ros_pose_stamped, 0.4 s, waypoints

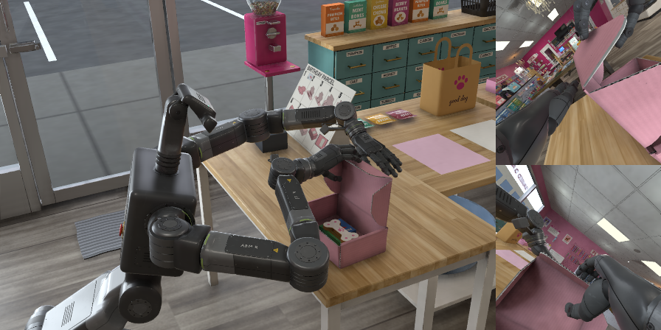R 591 31 1000, 73 24 -64, 61 21 77, 57, tips 15 11 124, 21 83 125, 4 83 125, -12 83 122, -28 85 109. L 708 129 905, 10 -29 -95, -32 90 -31, 28, tips 55 -104 74, 27 -143 96, 4 -150 106, -18 -145 97, -40 -123 85. Base. Camera 152 -1347 1738, 10 89 -45, 99 -14 -5
right_pose: {position: {x: 0.5914, y: 0.0314, z: 1.0004}, orientation: {x: 0.528, y: 0.736, z: 0.343, w: 0.247}}
right_gripper: {position: 0.0574}
right_thumb: {thumb_x: 0.0152, thumb_y: 0.0106, thumb_z: 0.1242}
right_index: {index_x: 0.0209, index_y: 0.0832, index_z: 0.1252}
right_middle: {middle_x: 0.0040, middle_y: 0.0829, middle_z: 0.1253}
right_ring: {ring_x: -0.0121, ring_y: 0.0834, ring_z: 0.1215}
right_little: {little_x: -0.0278, little_y: 0.0852, little_z: 0.1093}
left_pose: {position: {x: 0.7077, y: 0.1293, z: 0.9045}, orientation: {x: -0.168, y: 0.974, z: -0.152, w: 0.027}}
left_gripper: {position: 0.0279}
left_thumb: {thumb_x: 0.0553, thumb_y: -0.1036, thumb_z: 0.0744}
left_index: {index_x: 0.0267, index_y: -0.1431, index_z: 0.0965}
left_middle: {middle_x: 0.0042, middle_y: -0.1501, middle_z: 0.1063}
left_ring: {ring_x: -0.0180, ring_y: -0.1449, ring_z: 0.0974}
left_little: {little_x: -0.0403, little_y: -0.1232, little_z: 0.0851}
base: {forward: 0.0000, left: 0.0000, turn_left: 0.000}

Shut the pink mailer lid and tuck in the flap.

right_pose: {position: {x: 0.5932, y: 0.0337, z: 0.9857}, orientation: {x: 0.529, y: 0.737, z: 0.342, w: 0.245}}
right_gripper: {position: 0.0580}
right_thumb: {thumb_x: 0.0152, thumb_y: 0.0111, thumb_z: 0.1244}
right_index: {index_x: 0.0209, index_y: 0.0835, index_z: 0.1260}
right_middle: {middle_x: 0.0043, middle_y: 0.0823, middle_z: 0.1254}
right_ring: {ring_x: -0.0122, ring_y: 0.0830, ring_z: 0.1215}
right_little: {little_x: -0.0278, little_y: 0.0853, little_z: 0.1093}
left_pose: {position: {x: 0.6874, y: 0.1222, z: 0.9063}, orientation: {x: -0.213, y: 0.965, z: -0.151, w: 0.033}}
left_index: {index_x: 0.0270, index_y: -0.1439, index_z: 0.0960}
left_middle: {middle_x: 0.0042, middle_y: -0.1533, middle_z: 0.1021}
left_ring: {ring_x: -0.0180, ring_y: -0.1448, ring_z: 0.0976}
left_little: {little_x: -0.0404, little_y: -0.1235, little_z: 0.0853}
base: {forward: 0.0001, left: 0.0000, turn_left: 0.000}
